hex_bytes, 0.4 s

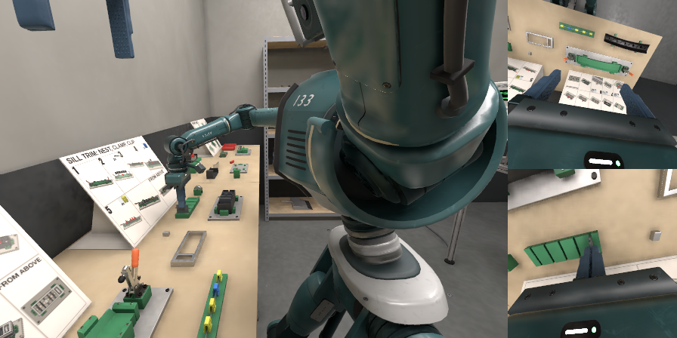R -262 335 775, -1 100 0, -3 0 -100, 2. L -160 -70 261, 0 100 0, -2 0 -100, 110. Base. Camera 386, -1 27 96, 100 2 0

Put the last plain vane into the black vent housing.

7FE7FE734800800800F83800800800800800800000800800800
